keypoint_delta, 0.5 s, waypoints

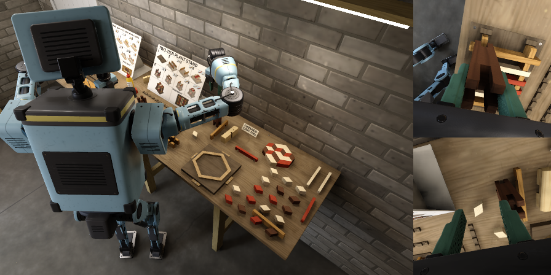R 48 871 1142, 0 100 0, 75 0 -66, 46. L -540 923 1155, -1 100 0, 65 0 76, 36. Base. Camera 1076, 0 74 67, 100 0 0

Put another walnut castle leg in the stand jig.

R500500500 L499512500493499492506499507 B500500500
